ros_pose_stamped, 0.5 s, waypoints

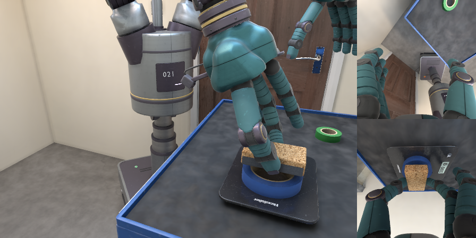R 1022 -95 1052, 30 30 -91, -70 71 0, 56, tips 0 -44 231, 37 124 232, 0 41 234, -37 125 231. L 699 346 1165, 0 0 -100, 0 -100 0, 202, tips 0 120 232, 37 -117 234, 0 -117 234, -37 -117 234. Camera 1370 -414 1299, -86 32 -39, 36 93 -1
right_pose: {position: {x: 1.0222, y: -0.0948, z: 1.0517}, orientation: {x: -0.369, y: 0.904, z: 0.082, w: 0.199}}
right_gripper: {position: 0.0561}
right_thumb: {thumb_x: 0.0000, thumb_y: -0.0435, thumb_z: 0.2315}
right_index: {index_x: 0.0368, index_y: 0.1244, index_z: 0.2323}
right_middle: {middle_x: 0.0000, middle_y: 0.0409, middle_z: 0.2342}
right_ring: {ring_x: -0.0368, ring_y: 0.1250, ring_z: 0.2315}
left_pose: {position: {x: 0.6994, y: 0.3462, z: 1.1648}, orientation: {x: 1.000, y: 0.000, z: -0.001, w: 0.000}}
left_gripper: {position: 0.2017}
left_thumb: {thumb_x: 0.0000, thumb_y: 0.1196, thumb_z: 0.2318}
left_index: {index_x: 0.0368, index_y: -0.1169, index_z: 0.2345}
left_middle: {middle_x: 0.0000, middle_y: -0.1169, middle_z: 0.2345}
left_ring: {ring_x: -0.0368, ring_y: -0.1169, ring_z: 0.2345}

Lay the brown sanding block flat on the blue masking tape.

right_pose: {position: {x: 1.0227, y: -0.0944, z: 1.0403}, orientation: {x: -0.368, y: 0.905, z: 0.079, w: 0.198}}
right_gripper: {position: 0.0419}
right_thumb: {thumb_x: 0.0000, thumb_y: -0.0320, thumb_z: 0.2285}
right_index: {index_x: 0.0369, index_y: 0.1241, index_z: 0.2324}
right_middle: {middle_x: 0.0000, middle_y: 0.0212, middle_z: 0.2292}
right_ring: {ring_x: -0.0369, ring_y: 0.1251, ring_z: 0.2314}
left_pose: {position: {x: 0.6991, y: 0.3460, z: 1.1645}, orientation: {x: 1.000, y: 0.000, z: -0.001, w: 0.000}}
